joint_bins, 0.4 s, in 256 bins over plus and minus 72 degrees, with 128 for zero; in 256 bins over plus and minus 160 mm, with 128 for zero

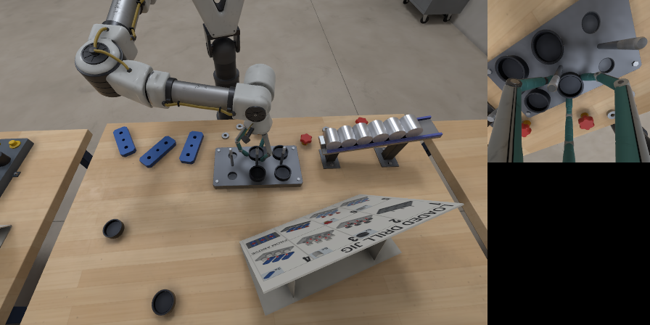R joints 75 25 -91 92 -104 83 50, 475 1 36, 0 0 -100, -95 -30 0, 52, tips 0 -30 198, 30 17 199, -28 17 199. Torso joints 432. Base. Camera 907 -147 679, -53 12 -84, 26 96 -3

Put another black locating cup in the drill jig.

130 133 129 133 130 130 127 88 128 122 128 133 131 128 122 131 129 128 128 128 128
